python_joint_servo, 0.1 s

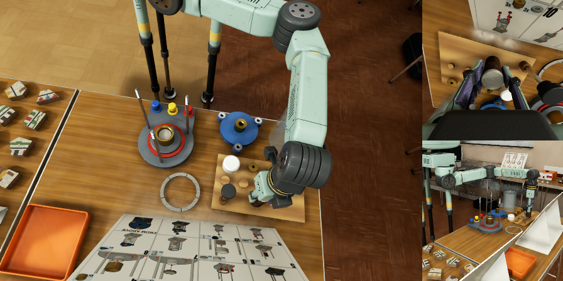R joints -71 96 87 80 85 94 158, 738 304 851, 0 0 -100, 21 -98 0, 37. Torso joints 615. Base. Camera 883 134 1457, -43 4 -90, -8 99 8
arm.servo_j([-1.235, 1.669, 1.523, 1.392, 1.486, 1.633, 2.766])
arm.gripper.move(0.037)
torso.move(0.615)
base.move(0.000, 0.000, 0.000)

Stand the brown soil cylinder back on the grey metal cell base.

arm.servo_j([-1.228, 1.709, 1.491, 1.371, 1.452, 1.674, 2.774])
arm.gripper.move(0.035)
